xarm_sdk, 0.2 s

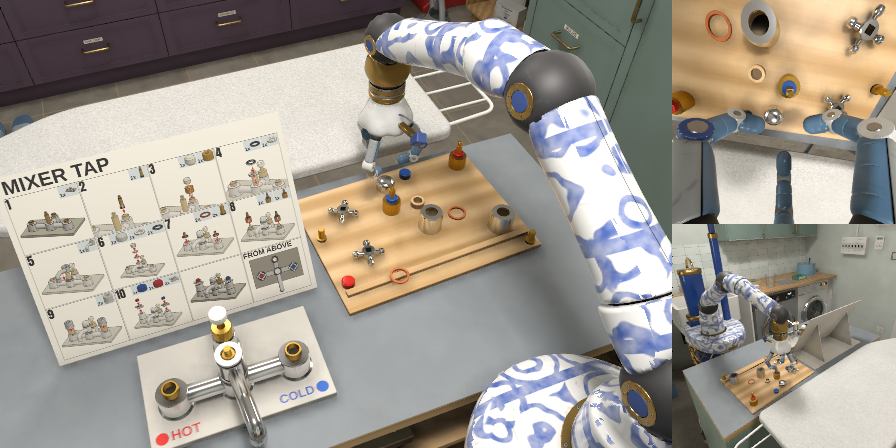R 654 70 93, -1 0 -100, 31 95 0, 46, tips 0 -31 132, 27 16 133, -27 16 133. Base. Camera -121 432 853, 64 -22 -73, -35 -94 -3
arm.set_servo_cartesian([654.4, 70.3, 92.6, -179.9, -0.4, 162.1])
arm.set_gripper_position(278)
arm.move_thumb(0.0, -31.1, 132.4)
arm.move_index(27.1, 15.6, 132.6)
arm.move_middle(-27.1, 15.6, 132.6)
base.move(0.0, 0.0, 0.0)

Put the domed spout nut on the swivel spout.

arm.set_servo_cartesian([671.9, 58.2, 77.2, -179.9, 0.1, 161.5])
arm.set_gripper_position(279)
arm.move_thumb(0.0, -31.3, 132.4)
arm.move_index(26.9, 15.4, 132.5)
arm.move_middle(-26.9, 16.2, 132.5)
